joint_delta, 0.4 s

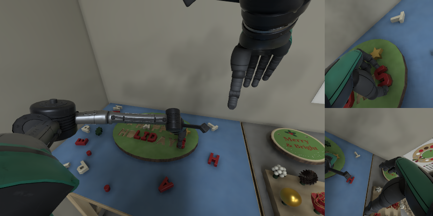R joints 119 14 -78 99 -101 100 -98, 426 67 381, 0 0 -100, 100 0 0, 96, tips 15 -12 123, 21 106 124, 4 106 125, -13 107 122, -28 104 102. L joints 74 59 -86 109 39 -68 76, 524 241 43, -2 1 -100, -96 -27 1, 29, tips 15 -16 124, 15 -76 125, 7 -45 62, -10 -42 56, -22 -41 51. Torso joints 286. Base. Head 33 29. Camera 113 50 521, 69 48 -55, 55 -84 -5

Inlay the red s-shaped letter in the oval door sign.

R500499500499500500499500 L491495497491490509504485t502482497i502517497m500501501r500500500l501501501 B500500500
